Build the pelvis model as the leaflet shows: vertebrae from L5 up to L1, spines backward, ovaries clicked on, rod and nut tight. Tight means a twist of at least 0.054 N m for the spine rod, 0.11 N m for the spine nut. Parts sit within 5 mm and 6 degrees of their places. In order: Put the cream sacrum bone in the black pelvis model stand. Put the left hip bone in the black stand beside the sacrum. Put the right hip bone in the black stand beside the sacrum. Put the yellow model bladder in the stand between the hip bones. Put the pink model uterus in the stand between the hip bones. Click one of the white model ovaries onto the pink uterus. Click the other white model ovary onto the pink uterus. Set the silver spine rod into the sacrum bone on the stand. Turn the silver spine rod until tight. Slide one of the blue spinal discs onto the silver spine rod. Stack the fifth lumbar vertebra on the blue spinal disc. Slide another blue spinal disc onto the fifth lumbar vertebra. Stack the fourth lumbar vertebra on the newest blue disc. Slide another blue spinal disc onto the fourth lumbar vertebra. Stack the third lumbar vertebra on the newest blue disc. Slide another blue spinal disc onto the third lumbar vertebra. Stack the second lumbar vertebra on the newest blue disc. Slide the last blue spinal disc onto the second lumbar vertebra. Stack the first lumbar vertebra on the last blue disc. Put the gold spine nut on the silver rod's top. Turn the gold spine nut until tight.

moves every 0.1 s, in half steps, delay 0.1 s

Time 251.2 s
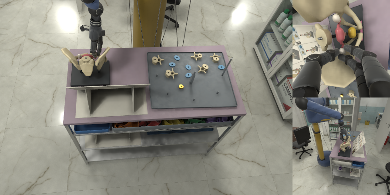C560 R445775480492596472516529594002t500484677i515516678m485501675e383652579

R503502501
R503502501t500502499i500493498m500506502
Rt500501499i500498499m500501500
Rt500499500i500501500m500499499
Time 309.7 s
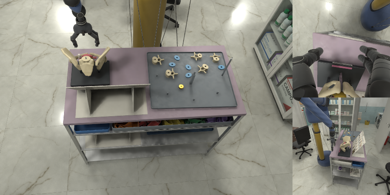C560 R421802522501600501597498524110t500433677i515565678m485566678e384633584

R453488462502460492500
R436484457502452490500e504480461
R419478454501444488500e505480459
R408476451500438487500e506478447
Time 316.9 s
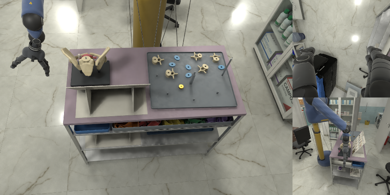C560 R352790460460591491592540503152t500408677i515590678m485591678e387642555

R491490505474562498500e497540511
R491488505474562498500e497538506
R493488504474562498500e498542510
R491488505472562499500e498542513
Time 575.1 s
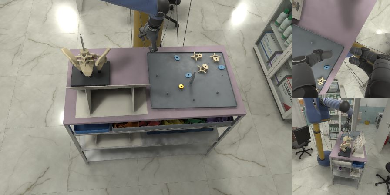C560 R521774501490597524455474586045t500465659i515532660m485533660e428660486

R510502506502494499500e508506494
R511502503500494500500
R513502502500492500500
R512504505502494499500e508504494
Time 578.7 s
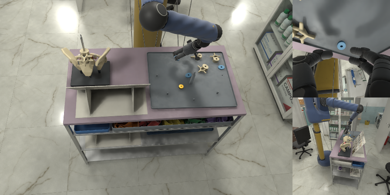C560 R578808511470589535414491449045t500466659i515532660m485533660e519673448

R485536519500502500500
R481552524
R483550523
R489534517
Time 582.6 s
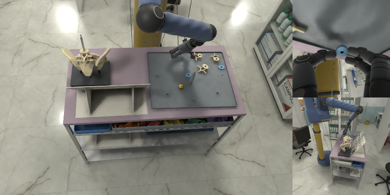C560 R573810516471589535413491452025t500476658i515525660m485521659e514675449

R463456490491524500500
R448448482488528499500
R437442479487532500500
R430444478488534499500
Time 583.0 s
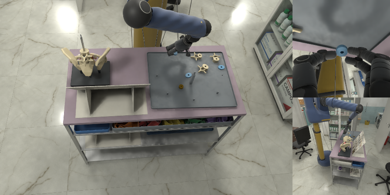C560 R564801512478592533406488469025t500476658i515525660m485521659e492667451

R429448477488534499500i500496498m500499500
R426446480491532500500t500503499i500495498e363460550
R423440482491532500500t500504499m500498500
R423442482491532500500i500494498
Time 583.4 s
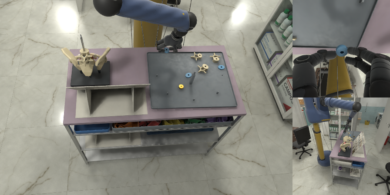C560 R550791507486594530401488491025t500476658i515525660m485521659e470661458

R424448481493530499500t500505498m500498499
R425450478495530498500
R423450479495530498500t500506497i500493497m500498499
R424448481495528498500
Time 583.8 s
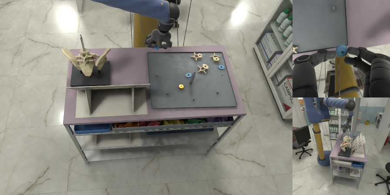C560 R532778501496596527402490519024t500476659i515525660m485519658e432656481

R424448481496528500500
R423450478496530500500e402490611
R418448478496532497500e409474618
R409444478496534497500e414468627
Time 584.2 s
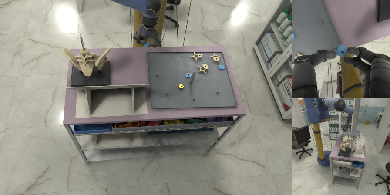C560 R515767496503597524409493540023t500476659i515525660m485518658e410654506

R408442476498534496500e423476629
R409442474498534496500e438488626
R414442471500534496500e444492616
R416444470500534496500e458496604
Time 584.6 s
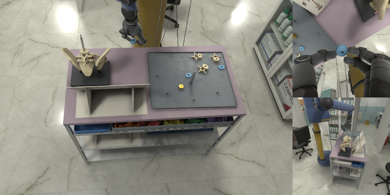C560 R498756491511597520420496560023t500476659i515525660m485518658e398650526

R412442467502534495500e466496597
R408440467503534496500e472488585
R412440470502534495500e481476576
R414440471503534494500e485464567
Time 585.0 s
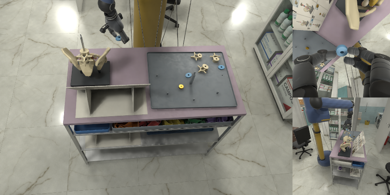C560 R476742482521596517441499580023t500476659i515525660m485518658e389648553

R413442469503534494500e492460554
R412442467506534494500e495456541
R415446468506534494500e497460533
R417450472507534492500e498466530
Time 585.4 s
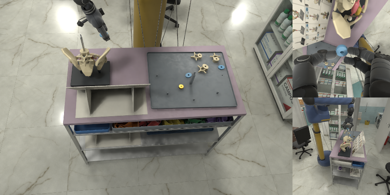C560 R459731476529595514460499592023t500476659i515525660m485518658e387641562

R422456476507534492500e501468522
R425460478508534494500t500504498i500493498m500501501e501468515
R438472481508532494500t500505498m500500501e504466507
R451486485508528494500e507456501
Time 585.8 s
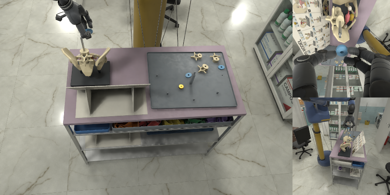C560 R440721469539591510488494599023t500476659i515525660m485518658e387632569

R472500490506520494500i500493497e506468494
R488506495503514496500t500503498i500494497m500501500e504480495
R497506499t500502499i500495498m500502500
R503500501500502500500
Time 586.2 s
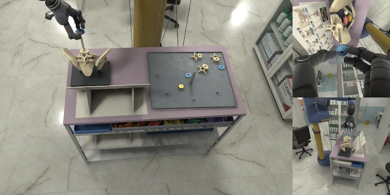C560 R434721467544589508501490600023t500476659i515525660m485518659e388626570

R503498501
R503498501
hold
hold
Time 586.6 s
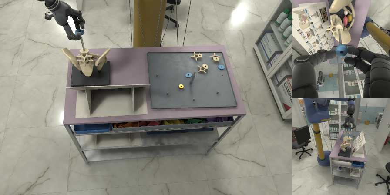C560 R434722467544589508502490600024t500476659i515525660m485520659e388626570

R504498500
R508496498
hold
hold
hold
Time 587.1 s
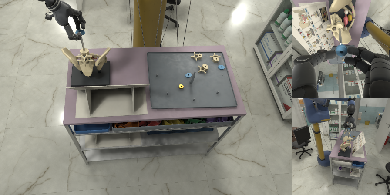C560 R434721467544589508502490600024t500476659i515525660m485520659e388626570

R503504501e502494487
R503510501e503486489
R503514501497502499500e504482495
R504516503497504499500e504486495
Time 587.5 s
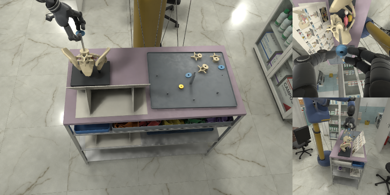C560 R434724467544589507502491600024t500476659i515525660m485520659e388624570

R504516503e503488494
R503516501e503488489
R502514499e504486486
R502512499e504486486
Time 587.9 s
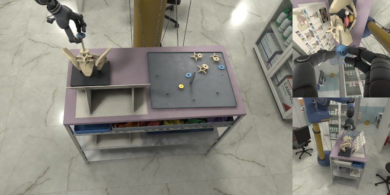C560 R434728467545589507503491600024t500476659i515525660m485520659e389620570

R503508501e503490489
hold
hold
hold
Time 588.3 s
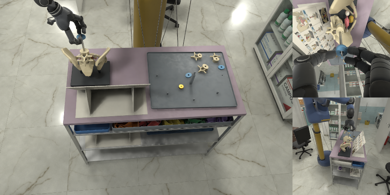C560 R434729467545589506503491600024t500476659i515525660m485520659e389619570

R503508501
R503522501500502500500
R503544501
R504562503498500501500
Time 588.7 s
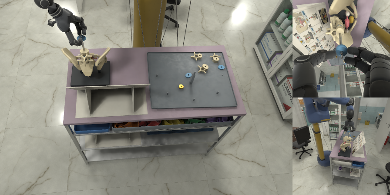C560 R434734467545589506504491600024t500475659i515525660m485520659e389621569

R504572503498500501500t500503498e494536480
R503572501t500504498e493542479
R503558501498502501500t500505498m500499500e498530479
R503540501t500505497i500495498e500518479
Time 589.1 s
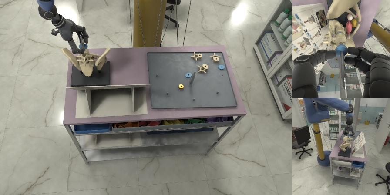C560 R434749467545589505504492600024t500475659i515525660m485520659e388627566

R503524501t500506497m500498499e501512484
R503512501i500494497e500510487
R504506503t500504498i500495498m500499500
Rt500502499i500496499m500501501
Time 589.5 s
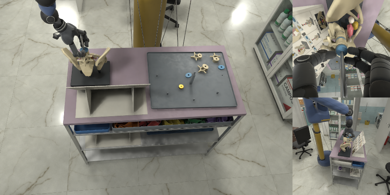C560 R434753467545589505505492600023t500476659i515525660m485518658e388629566

Rt500501500i500499500
Rt500499500i500501500m500501500
Rt500498500i500503500m500502500
Rt500496499i500504500m500504499
Rt500495500i500505500m500505500
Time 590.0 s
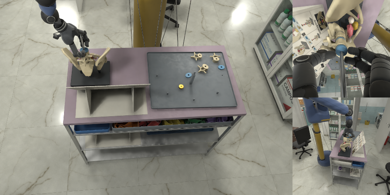C560 R434754467545589505505492600028t500473659i515527660m485521659e388629566

Rt500493500i500506500m500510500
Rt500495500i500503500m500509501
hold
Rm500503501
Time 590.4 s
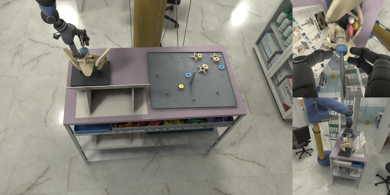C560 R434754467545589505505492600041t500467659i515532660m485529659e388629566

hold
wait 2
R497486499
R487472498
R476452497
